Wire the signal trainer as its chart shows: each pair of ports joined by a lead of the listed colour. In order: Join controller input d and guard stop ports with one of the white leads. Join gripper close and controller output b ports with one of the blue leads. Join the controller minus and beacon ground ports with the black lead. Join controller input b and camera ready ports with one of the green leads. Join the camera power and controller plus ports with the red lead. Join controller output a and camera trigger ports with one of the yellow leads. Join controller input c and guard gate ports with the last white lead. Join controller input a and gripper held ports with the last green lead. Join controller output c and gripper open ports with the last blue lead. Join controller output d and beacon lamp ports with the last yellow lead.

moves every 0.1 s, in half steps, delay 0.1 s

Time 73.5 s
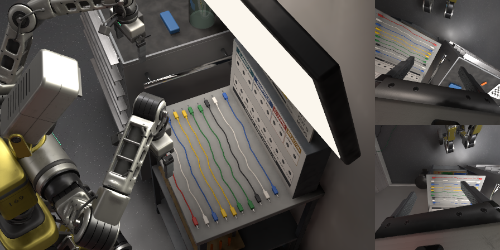C556 R478798428500600500440500580110e450774369 L456800524500600500440500580110e387766525

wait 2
R502500502502500500500
R505502503504498497500
R507504503507496495500e495504493
R511504505509494493500
R513504506513494490500e492506487
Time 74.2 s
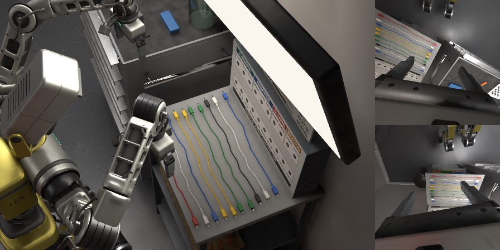C556 R479799429502600503439499579110e450775368 L456800524500600500440500580110e387766525

R518504510514492488500e490508483
R520504509516490486500e489510481
R524504511518488485500e489514479
R526502514522486481500e489516477
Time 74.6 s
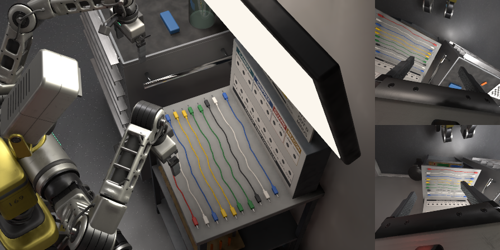C556 R484800431511598516433496574110e448777364 L456800524500600500440500580110e387766525

R529500516523486477500e486520474
R531498516523484475500e486522474
R533494518524482472500e488524471
R533490520526480468500e488528469
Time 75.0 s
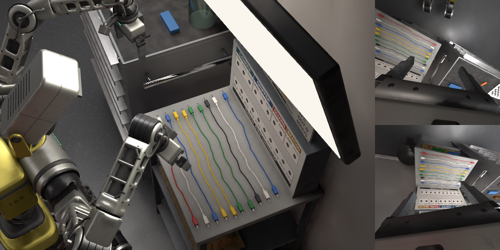C556 R489800434523592532425496566110e446781359 L456800524500600500440500580110e387766525

R535484519525478462500e488532469
R537478519526478458500e490536469
R539470519526478454500e492540469
R540464514525480448500e494544471
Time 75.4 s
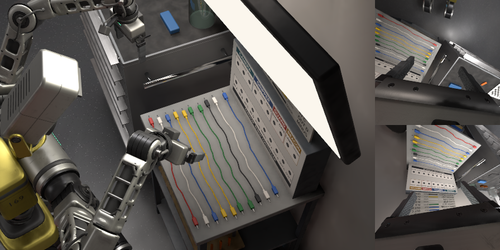C556 R498795439541572556415509551110e443790351 L456800524500600500440500580110e387766525

R542454510524482442500e498548472
R543442506523484434500e504552473
R544432500522486424500e508556475
R542422494519490419500
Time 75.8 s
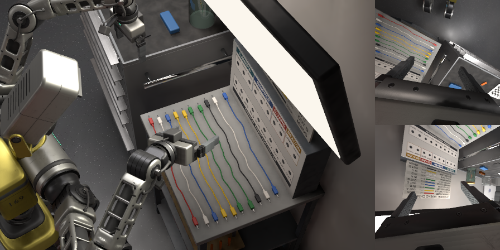C556 R507784441558536573419540544110e444801345 L456800524500600500440500580110e387766525

R535418489514494415500
R523420489510498416500e525554492
R509424491509500418500e526546498
R493428497505502419500e531544502
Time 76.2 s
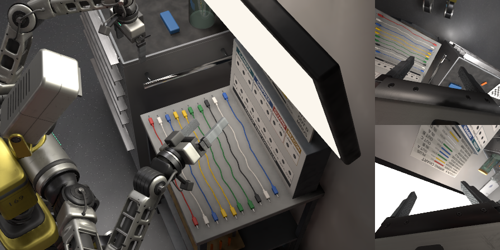C556 R514769439563494578450574546110e448810344 L456800524500600500440500580110e387766525

R478436503502502417500e535542507
R463444511500500417500e536538509
R446452520498500415500
R432464530496498414500
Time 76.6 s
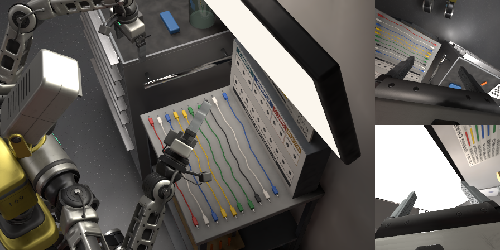C556 R508753440543453577510587548110e458821346 L456800524500600500440500580110e387766525

R417476538494496412500
R405492544493496410500e544518524
R396510551491496408500e546516528
R391530556489494407500
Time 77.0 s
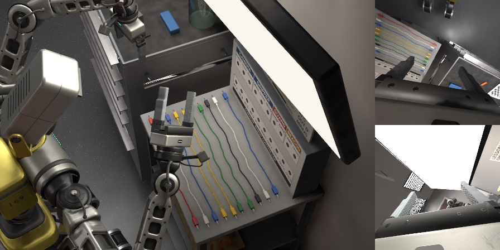C556 R488750449503440580562564545110e467825351 L456800524500600500440500580110e387767525

R389550556489490407500
R393568556487488407500e537496533 Le500498500
R402586552485488407500e533486534
R400608553481488398500e531480534
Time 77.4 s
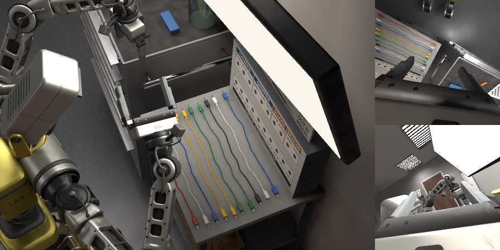C556 R468759459467455583586522547110e473826357 L456800524500600500440500580110e387766525

R424616547480486404500e531480534
R447618538481486410500e527474536
R466624531479486412500e523472533
R485622522475486413500e521468533
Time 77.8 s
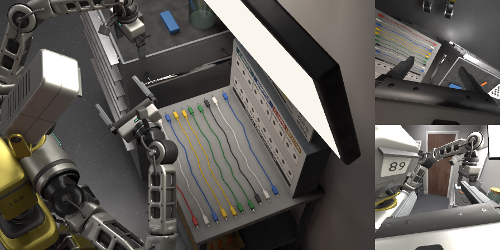C556 R451783469441502581575466556110e480821364 L456800524500600500440500580110e387766525

R506618513474488415500e516468528
R523610507474488419500e512466529
R538598501473488423500e508462527
R552584495471490425500e506460525
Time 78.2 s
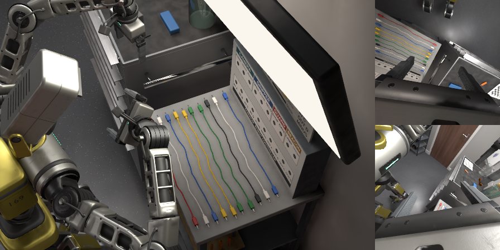C556 R452812473454558568531439573110e484812372 L456800524500600500440500580110e387766525

R561568489472494429500e501460524
R568554484472496433500e499464520
R572540480471496437500e499466520
R572526478471498441500e497464519
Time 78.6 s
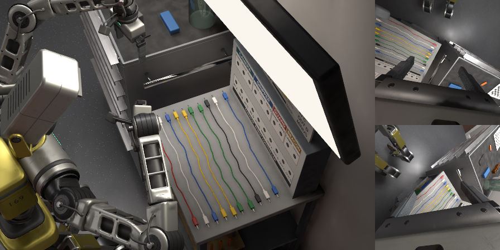C556 R464825471485584553500447585110e484806376 L456800524500600500440500580110e387766525

R570512478474500445500e494466515
R565502477475502451500e492468513
R561494477477504455500e492472513
R555488478480504458500e493476511
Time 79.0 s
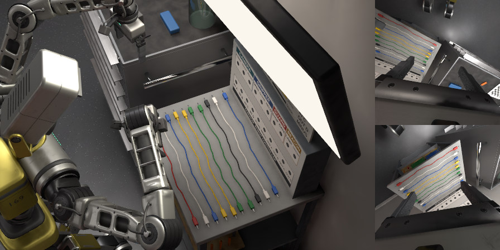C556 R481829465525591533480472594110e482798380 L456800524500600500440500580110e387766525

R548484479481504464500e493476509
R540482480484504470500e493480507
R534482483486504474500e493482505
R526482484489504477500
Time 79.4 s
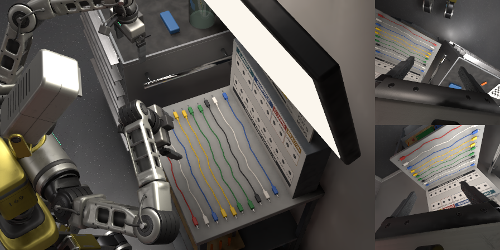C556 R491825461549585520478490597110e481793381 L456800524500600500440500580110e387766525

R520484487490504483500
R515490492492502487500
R509494495
R504496497497500496500
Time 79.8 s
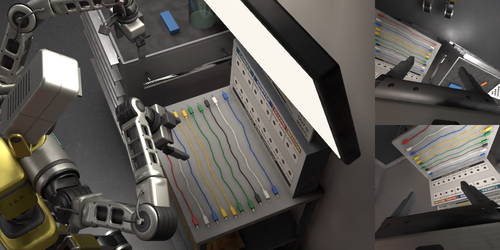C556 R495822458560579513479499598110e480792382 L456800524500600500440500580110e387766525

hold
R500500500
hold
hold
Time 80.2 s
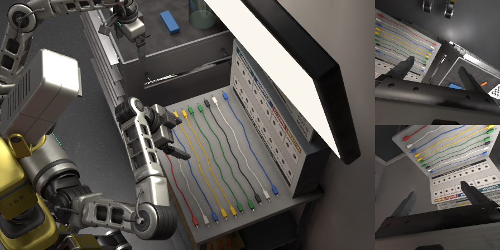C556 R496822458560579512479501598110e480791382 L456800524500600500440500580110e387766525

L497504505502498498460
L491512509505496493460e476496518
L482520517508492489460e456494531
L473526524514488484460e439494539
